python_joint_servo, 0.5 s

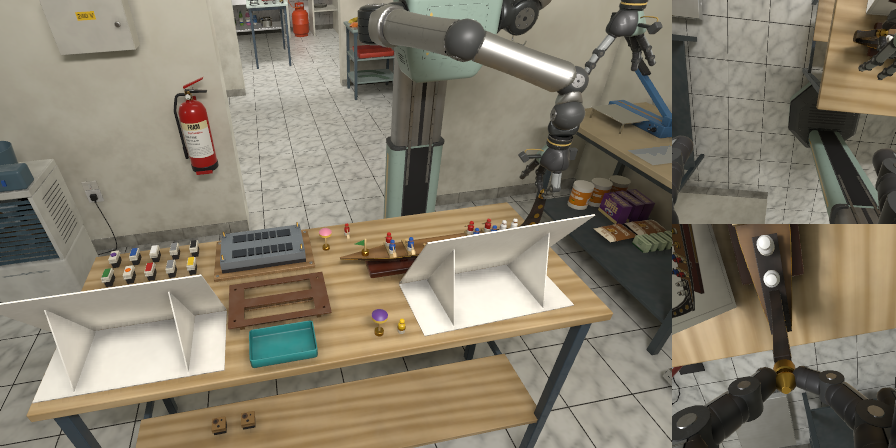R joints 94 -19 -118 54 -68 22 -7, 535 141 200, -5 2 -100, -99 11 5, 9, tips 0 -13 144, 23 86 142, 0 13 145, -23 77 145. L joints -7 142 18 121 -61 45 -125, 417 343 496, 0 0 -100, 0 -100 0, 126, tips 0 76 145, 23 -102 129, 0 -74 147, -23 -102 129. Torso joints 912. Base. Camera 1442 -633 850, -80 15 -58, 20 98 -3
right.servo_j([1.641, -0.332, -2.053, 0.940, -1.179, 0.392, -0.129])
right.gripper.move(0.009)
right.move_thumb(0.000, -0.013, 0.144)
right.move_index(0.023, 0.086, 0.142)
right.move_middle(0.000, 0.013, 0.145)
right.move_ring(-0.023, 0.077, 0.145)
left.servo_j([-0.116, 2.470, 0.306, 2.120, -1.071, 0.779, -2.181])
left.gripper.move(0.126)
left.move_thumb(0.000, 0.076, 0.145)
left.move_index(0.023, -0.102, 0.129)
left.move_middle(0.000, -0.074, 0.147)
left.move_ring(-0.023, -0.102, 0.129)
torso.move(0.912)
base.move(0.000, 0.000, 0.000)

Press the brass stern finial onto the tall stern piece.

right.servo_j([1.625, -0.344, -2.067, 0.916, -1.172, 0.395, -0.137])
right.gripper.move(0.000)
right.move_thumb(0.000, 0.008, 0.133)
right.move_index(0.023, 0.087, 0.141)
right.move_middle(0.000, -0.020, 0.126)
left.servo_j([-0.123, 2.473, 0.305, 2.111, -1.069, 0.780, -2.186])
left.move_index(0.023, -0.103, 0.129)
left.move_ring(-0.023, -0.103, 0.129)
